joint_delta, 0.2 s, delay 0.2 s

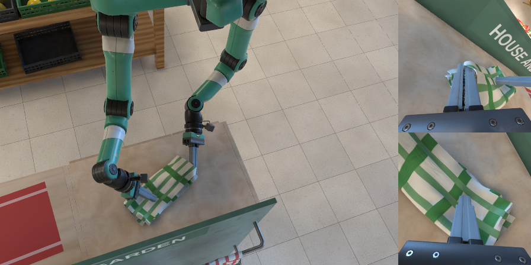R joints 20 20 81 -144 97 -82, 405 -198 1157, 23 54 -81, 92 -39 1, 0. L joints -55 -9 91 107 41 129, 349 -36 1176, 93 -24 -29, 3 -71 70, 1. Torso joints 621. Base. Camera 810 -250 2488, -41 19 -89, 27 96 8

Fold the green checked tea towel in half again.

R499499499498499500501 L493504498502508628499 B500500500
